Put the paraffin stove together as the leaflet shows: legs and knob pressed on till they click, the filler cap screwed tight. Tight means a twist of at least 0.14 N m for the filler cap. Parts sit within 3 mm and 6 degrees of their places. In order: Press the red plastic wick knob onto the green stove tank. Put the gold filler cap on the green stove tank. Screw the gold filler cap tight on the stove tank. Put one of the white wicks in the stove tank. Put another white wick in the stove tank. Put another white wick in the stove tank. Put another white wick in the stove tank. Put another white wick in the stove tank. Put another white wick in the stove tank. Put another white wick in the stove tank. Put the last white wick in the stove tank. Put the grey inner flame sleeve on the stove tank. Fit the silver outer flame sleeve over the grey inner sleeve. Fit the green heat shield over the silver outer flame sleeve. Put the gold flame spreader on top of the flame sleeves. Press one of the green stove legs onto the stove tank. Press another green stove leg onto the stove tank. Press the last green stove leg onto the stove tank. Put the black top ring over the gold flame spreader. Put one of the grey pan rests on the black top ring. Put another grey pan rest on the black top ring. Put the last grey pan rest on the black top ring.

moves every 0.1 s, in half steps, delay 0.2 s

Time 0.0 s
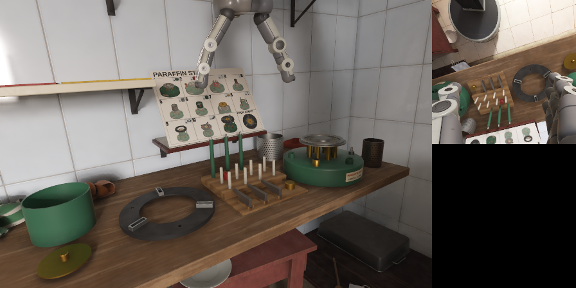C516 R519502372499600500401499487152t500408676i530590678m500590678r470590678e602413323

hold
Ri500503499r500503499
Ri500513494r500513494
Ri500520490r500520490
Ri500528482r500528482
Ri500522485r500522485
Ri500515489r500515489
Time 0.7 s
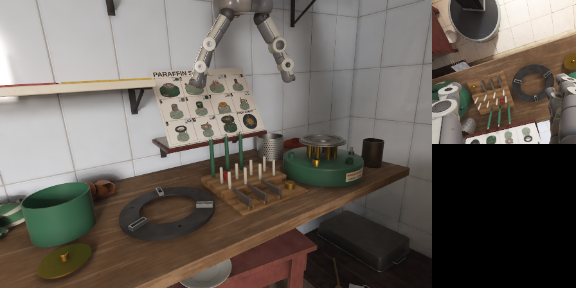C516 R519502372499600500401499487152t500408676i530609669m500590678r470609669e602413323

Ri500507494r500507494
hold
Ri500501499r500501499
R500504504
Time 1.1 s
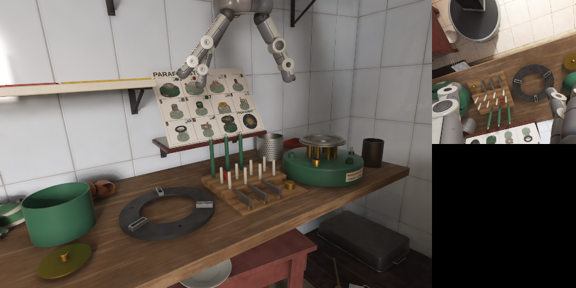C516 R519502372499600500401499487152t500407676i530623659m500590678r470623659e602413323

R500510513503498501500t500501500m500499500
R500522528504494500500t500509500m500491500
R498536541505492502500t500512500m500488500
R495546555508490504500t500511499m500489499
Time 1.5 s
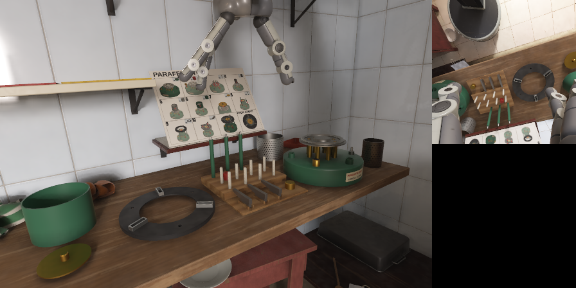C516 R519504374499600502401499485152t500408676i530622659m500589678r470622659e602413324

R496552565510488503500t500509499m500490499
R496556570510488503500t500507500m500489500
R494562575510486505500t500507500m500488500
R493564573510486505500t500507500m500488500
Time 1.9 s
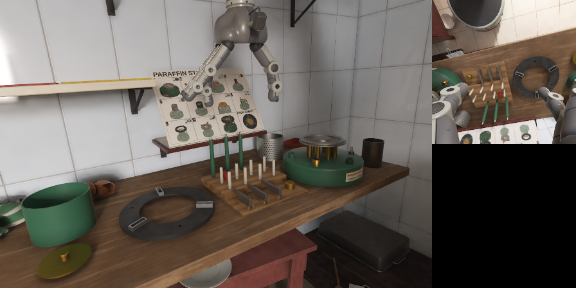C516 R518514387497600507403499477129t500422676i530623659m500574678r470623659e600416331

R496560570512488504500t500507500m500488500
R497554567513488506500t500507500m500488500
R498552565513488506500t500508499m500488500
R497556567510486505500t500509499m500488500
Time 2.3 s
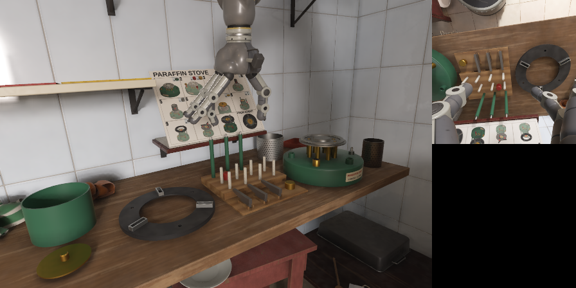C516 R517528403494599513405499468107t500429676i530623659m500560678r470623659e596422342

R492560571510486505500t500509500m500488500
R492558571512488504500t500509500m500488500
R495554566510488505500t500510500m500488500
R494550558508490504500t500510500m500488500
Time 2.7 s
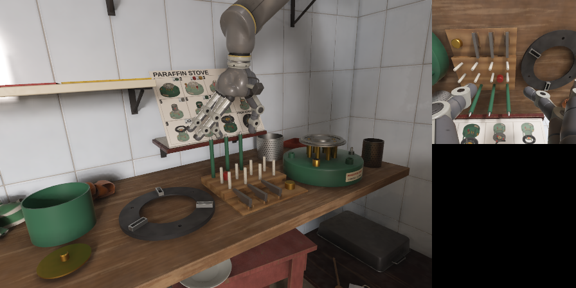C516 R515542420489597520409499458081t500439676i530623659m500544678r470623659e593430354

R492552552507494502500t500510500m500489500
R486550543505496502500t500512500m500495500
R483548534t500512500m500496500
R483542528t500512500
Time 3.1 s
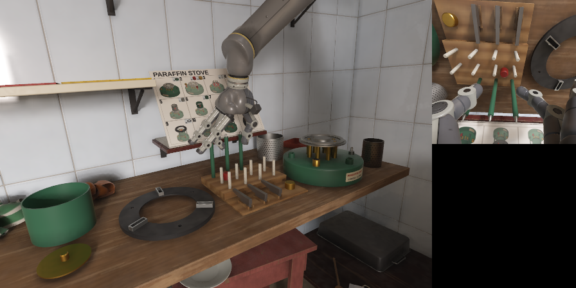C516 R513554432487596523412500453057t500451676i530623659m500531678r470623659e590439362

R486538525t500512500
R491528521t500501500m500498500
R495518515t500505499i500500499m500490498r500500499
R496508506t500504500i500502498m500501500r500502498
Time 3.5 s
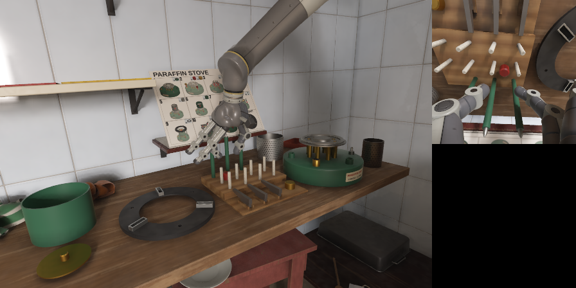C516 R510562437486596524412499453044t500463676i530623659m500529678r470623659e586447368

Rt500505500m500502500
Rt500505500
Rt500504499i500503497m500494498r500503497
Rt500501500m500501500
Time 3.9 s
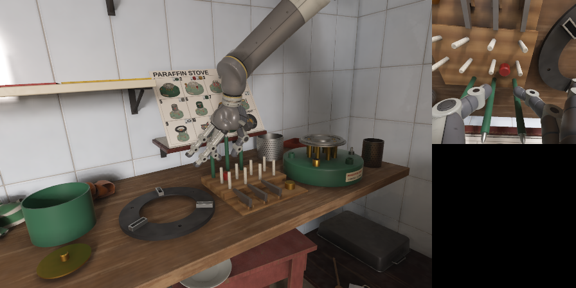C516 R509563438486596524412499453039t500466676i530621660m500529678r470621660e586448368

R500502500t500501500i500505496r500505496
R500504500i500505496r500505496
R500508500m500502501
R497510499i500501499r500501499
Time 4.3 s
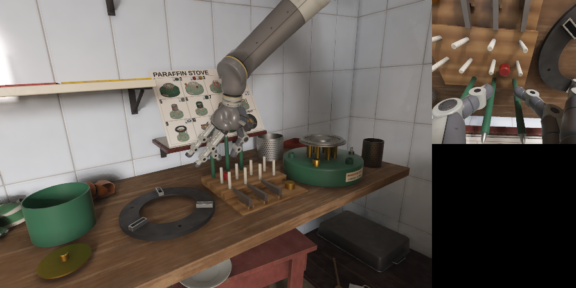C516 R509564438486596524412499453037t500468676i530624658m500529677r470624658e586448368

R497510499
R500510500
R500512500i500502498r500502498
R500512500
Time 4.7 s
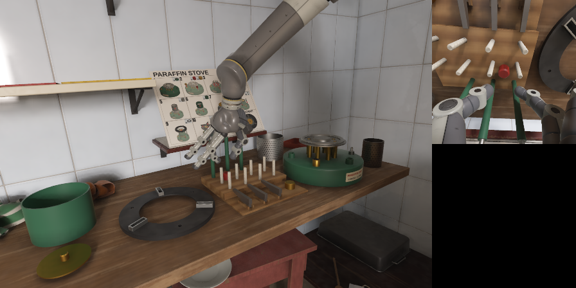C516 R509566438486596524412499452038t500468676i530623658m500530678r470623658e585449369

R500512500
R500512500
R500510500
R500510500
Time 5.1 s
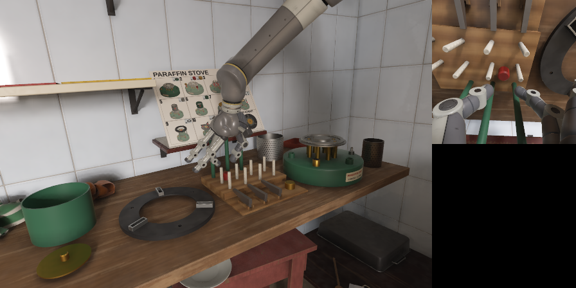C516 R509569438486596524412499452038t500468676i530623659m500530678r470623659e584450369

R500510500
R500512500
R500512500
R500512500
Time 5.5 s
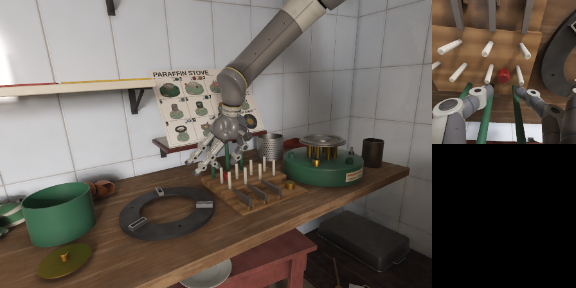C516 R509571438486596524412499452038t500468676i530623659m500530678r470623659e584452370

R500510500
R500510500
R500510500
R500510500
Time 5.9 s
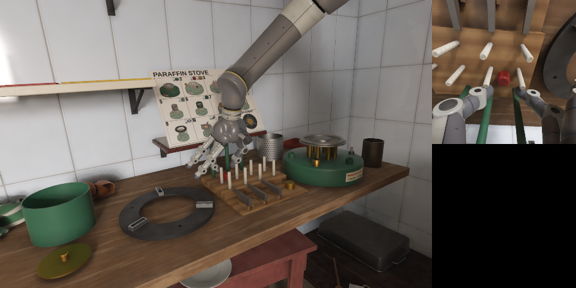C516 R509573438486596524412499453038t500468676i530623659m500530678r470623659e583453371

R500510500
R500510500
R499512498
R499512498
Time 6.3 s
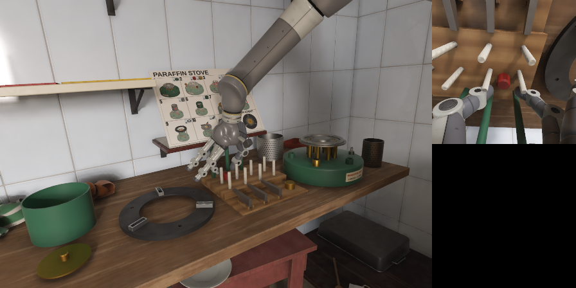C516 R509576438486596524412499453038t500468676i530623659m500530678r470623659e582454371

R500512500
R500510500
R500510500
R500510500
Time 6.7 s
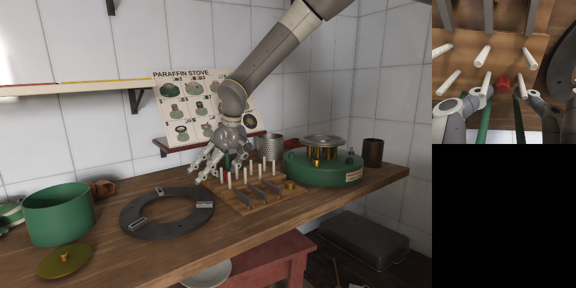C516 R509579438486596524412499453038t500468676i530623659m500530678r470623659e582456372

R500508500502502499500
hold
R502500499500500500500
hold
